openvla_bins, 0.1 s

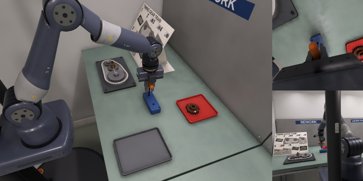R 63 -8 853, 2 72 69, 98 -16 15, 17. Base. Camera 664, -2 -72 -69

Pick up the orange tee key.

128 126 127 128 128 128 1 128 128 128
